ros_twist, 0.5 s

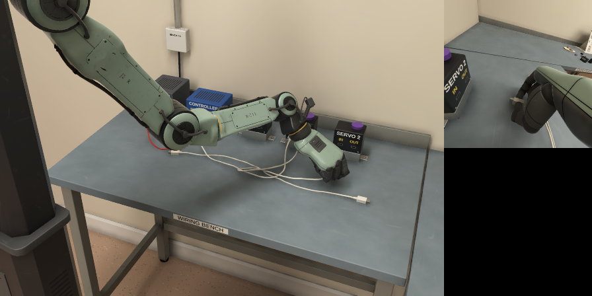R 660 -364 16, 32 -9 -94, -27 -96 0, 0, tips 21 42 128, 25 66 131, 8 54 76, -13 52 67. Base. Camera -501 -726 861, 71 45 -54, 53 -85 0

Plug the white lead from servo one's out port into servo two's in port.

twist: {linear: {x: 0.025, y: 0.003, z: -0.027}, angular: {x: 0.00, y: 0.01, z: 0.13}}
gripper: {position: 0.000}
thumb: {thumb_x: -0.010, thumb_y: -0.045, thumb_z: 0.031}
index: {index_x: -0.012, index_y: 0.041, index_z: 0.033}
middle: {middle_x: 0.000, middle_y: 0.000, middle_z: 0.000}
ring: {ring_x: 0.000, ring_y: 0.000, ring_z: 0.000}
cmd_vel: {linear: {x: 0.000, y: 0.000}, angular: {z: 0.000}}
